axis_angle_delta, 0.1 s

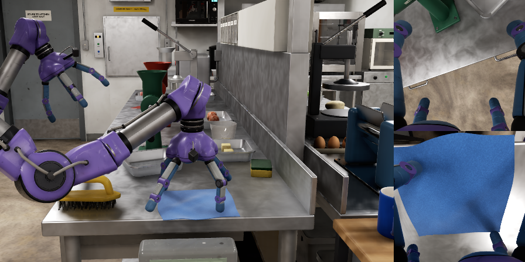R 627 -420 895, 0 -1 -100, -4 100 -1, 182, tips 0 -92 178, 146 0 157, 0 110 173, -146 0 158. L 629 153 1092, 47 -23 -85, -37 -93 5, 195, tips 0 110 179, 110 0 179, 0 -110 179, -110 0 179. Camera -88 -1166 1308, 68 70 -22, 71 -70 0

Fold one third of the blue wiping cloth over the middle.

right position: 0.5 0.5 -0.3; rotation: 0.42 0.15 0.89 1.1; gripper: 15.4; thumb: 0.0 0.8 0.2; index: 0.0 0.0 0.0; middle: 0.0 -2.2 0.6; ring: 0.0 0.0 0.0
left position: 0.0 0.0 0.0
